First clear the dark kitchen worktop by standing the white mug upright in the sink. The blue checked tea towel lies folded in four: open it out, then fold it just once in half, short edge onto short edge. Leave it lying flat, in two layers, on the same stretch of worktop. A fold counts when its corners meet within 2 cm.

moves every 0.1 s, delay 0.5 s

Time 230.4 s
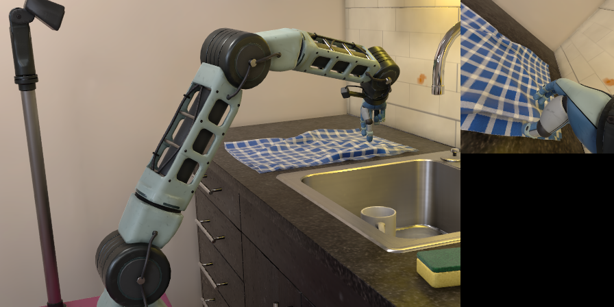C514 R584599662500600503501497600047t513510605i520569605m505569605r492534555l482533550e504538573

R493524498500497500500
R495520499
R497513500
R499506500
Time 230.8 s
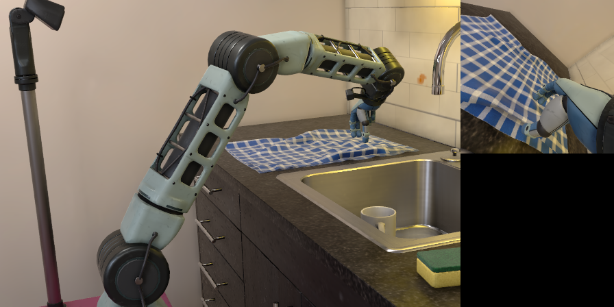C514 R580600661499600504474496597047t513510605i520569605m505569605r492534555l482533550e508540572

hold
hold
hold
hold
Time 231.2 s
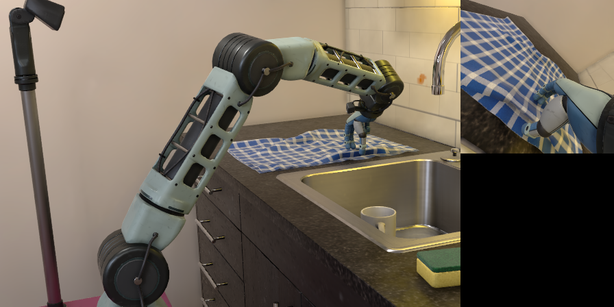C514 R578609660499600504469496595047t513510605i520569605m505569605r492534555l482533550e509541572

Rt500505500i500495500m500495500
hold
Rt500505500i500495500m500495500
Rt500504500i500495500m500495500
Rt500504500i500495500m500495500
Rt500504500i500495500m500495500
Rt500504500i500495500m500495500
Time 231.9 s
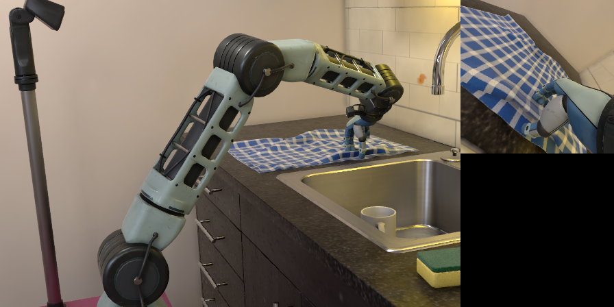C514 R578610660499600504469496595043t513512605i520567605m505567605r492534555l482533550e509541572

Rt500505500i500495500m500495500
Rt500505500i500495500m500495500
Rt500505500i500495500m500495500
Rt500505500i500495500m500495500
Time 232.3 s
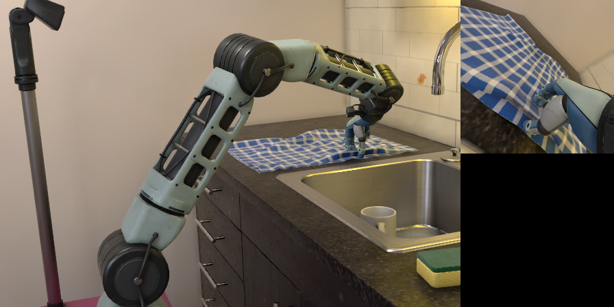C514 R578610660499600504469496595032t513516605i520560605m505560605r492534555l482533550e509541572

Rt500505500i500494500m500495500
Rt500506500i500494500m500494500
Rt500506500i500494500m500494500
Rt500507499i500493499m500494499
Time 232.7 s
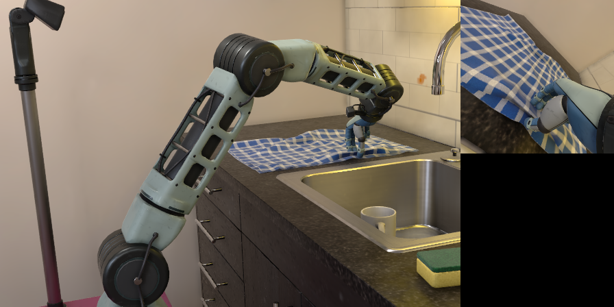C514 R578610660499600504469496595021t513521605i520554605m505554605r492534555l482533550e509541572

Rt500508499i500493499m500494499
Rt500507500i500494499m500494500
Ri500494499m500495500
Rt500506499i499496499
